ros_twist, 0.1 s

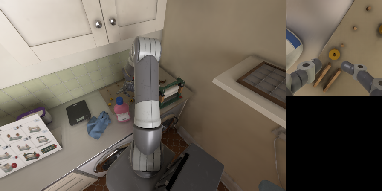R 510 -324 84, 2 1 -100, 96 29 2, 34, tips 0 -35 176, 30 124 158, 0 23 177, -30 124 157. Base. Head -49 49. Camera -9 99 861, 43 -49 -76, -75 -66 0

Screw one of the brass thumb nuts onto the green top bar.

twist: {linear: {x: -0.006, y: -0.002, z: -0.008}, angular: {x: 0.00, y: 0.00, z: 0.00}}
gripper: {position: 0.000}
thumb: {thumb_x: 0.000, thumb_y: 0.037, thumb_z: -0.024}
index: {index_x: 0.000, index_y: 0.000, index_z: 0.000}
middle: {middle_x: 0.000, middle_y: -0.041, middle_z: -0.025}
ring: {ring_x: 0.000, ring_y: -0.026, ring_z: 0.015}
cmd_vel: {linear: {x: 0.000, y: 0.000}, angular: {z: 0.00}}
head: {pan: 0.00, tilt: 0.00}
